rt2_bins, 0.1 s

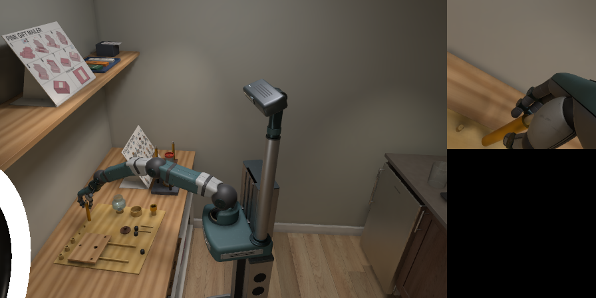R 723 -409 110, 0 0 -100, 84 -54 0, 21, tips 15 28 124, 24 66 125, 6 64 126. Base. Camera 357 1150 1252, -21 -86 -47, -98 22 4

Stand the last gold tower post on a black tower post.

0 128 128 128 128 128 128 221 128 129 128 128 127 128 128 127 128 128 128 128
